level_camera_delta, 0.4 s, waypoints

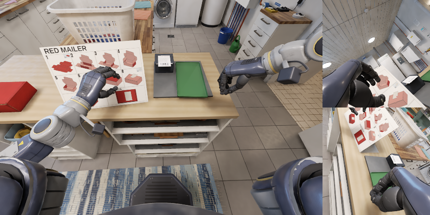R 228 315 297, 0 100 0, -75 0 66, 0, tips 14 44 123, 20 51 126, 5 51 125, -13 51 122, -27 53 109. L -174 315 342, 30 57 76, -22 82 -53, 29, tips 15 -25 125, 21 -68 126, 4 -69 126, -13 -70 121, -27 -71 109. Base. Head 0 54. Camera 1427, 0 81 58, 100 0 0

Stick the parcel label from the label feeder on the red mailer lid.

R499500500500499500501t502513495i499490496m500497499r500501500l500500500 L499500500500500500499t500500500i500500500m500500500l500500500 B505399500
